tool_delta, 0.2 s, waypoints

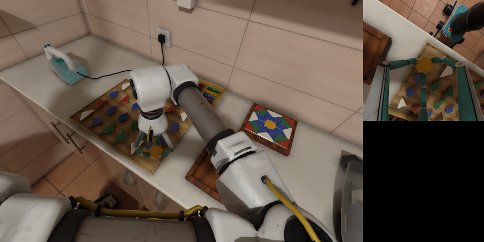R -60 539 311, 0 100 0, -85 0 52, 45, tips 0 -28 199, 26 16 200, -25 14 199. Base. Camera 598, 4 76 64, 100 -5 0

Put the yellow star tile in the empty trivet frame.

R480450488500500498485t500506498i492495498m507498499 B500500500
